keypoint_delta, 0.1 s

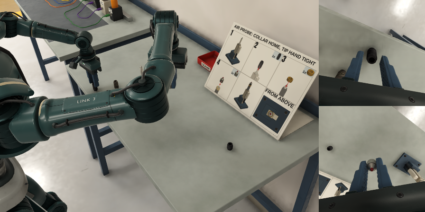R -10 592 853, 0 100 0, -97 0 24, 18. L -351 806 1206, 0 100 0, -66 0 75, 33. Base. Camera 850, -4 62 78, 100 7 0

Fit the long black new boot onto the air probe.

R500500500483500504517500496 L500511500499501500499501500
